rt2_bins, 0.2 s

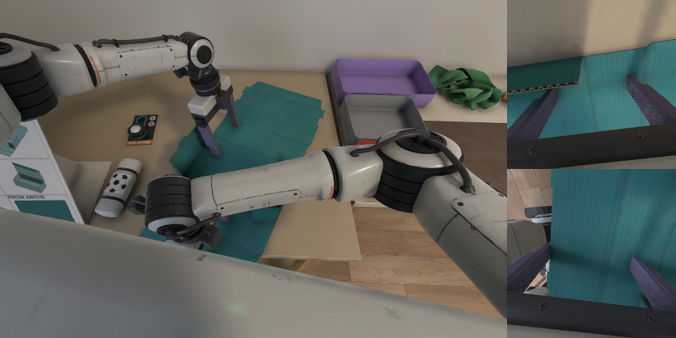R 241 137 14, 5 -1 -100, 97 -23 5, 127. L 554 187 16, -4 -16 -99, 97 -23 0, 110. Base. Head 12 58. Camera 135 14 544, 52 11 -85, 21 -98 0

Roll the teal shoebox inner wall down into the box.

0 128 128 134 128 128 128 3 128 128 128 128 128 128 36 128 128 128 128 128
